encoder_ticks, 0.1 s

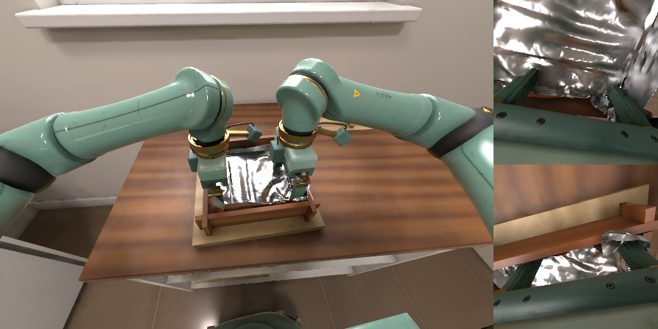R joints 100 40 -74 121 -132 129 127, 456 -146 41, -10 0 -100, -99 3 10, 110. L joints 103 15 -78 106 136 -127 44, 462 14 40, -9 0 -100, -100 3 9, 110. Torso joints 131. Base. Head -10 50. Camera 246 -13 374, 63 -11 -77, -17 -99 0
3188,2501,1207,3426,542,3516,3490,110,3219,2220,1158,3255,3598,603,2550,110,131,0,0,2048,1935,2617

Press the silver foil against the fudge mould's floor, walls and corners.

3175,2530,1202,3481,497,3491,3519,110,3205,2242,1156,3310,3538,610,2567,110,131,0,0,2048,1937,2617
